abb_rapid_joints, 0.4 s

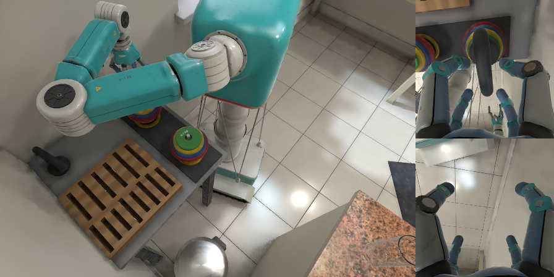R joints -15 53 -43 119 25 -69 106, 151 -333 668, 0 0 -100, 53 -85 0, 109, tips 0 -61 123, 61 0 123, 0 62 124, -61 0 123. L joints 73 63 -64 132 -89 91 101, 333 207 1014, 1 0 -100, 96 30 0, 58, tips 0 36 123, 36 0 123, 0 -35 123, -35 0 123. Torso joints 490. Base. Camera -93 686 1670, 14 -45 -88, -94 -33 2
T_ROB_R: MoveAbsJ [-15.2,52.5,-42.5,118.6,24.6,-69.3,105.5], vmax, fine, tool0;
T_ROB_R: g_MoveTo 109.3;
T_ROB_R: Set_thumb [0.0,-61.1,123.3];
T_ROB_R: Set_index [61.2,0.0,123.3];
T_ROB_R: Set_middle [0.0,61.6,123.6];
T_ROB_R: Set_ring [-61.3,0.0,123.2];
T_ROB_L: MoveAbsJ [72.9,62.8,-64.1,132.1,-89.2,90.5,101.3], vmax, fine, tool0;
T_ROB_L: g_MoveTo 57.6;
T_ROB_L: Set_thumb [0.0,35.7,123.1];
T_ROB_L: Set_index [35.7,0.0,123.2];
T_ROB_L: Set_middle [0.0,-35.2,122.7];
T_ROB_L: Set_ring [-35.1,0.0,122.7];
Set_torso [490.1];
Set_base [0.0,0.0,0.0];

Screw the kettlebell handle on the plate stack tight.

T_ROB_R: g_MoveTo 109.1;
T_ROB_R: Set_thumb [0.0,-61.0,123.4];
T_ROB_R: Set_index [61.0,0.0,123.3];
T_ROB_R: Set_middle [0.0,61.4,123.6];
T_ROB_R: Set_ring [-61.5,0.0,122.8];
T_ROB_L: MoveAbsJ [70.8,61.8,-65.6,131.9,-92.5,89.5,106.9], vmax, fine, tool0;
T_ROB_L: g_MoveTo 58.1;
T_ROB_L: Set_thumb [0.0,36.0,123.4];
T_ROB_L: Set_index [35.6,0.0,123.3];
T_ROB_L: Set_middle [0.0,-35.5,122.7];
T_ROB_L: Set_ring [-35.4,0.0,122.8];
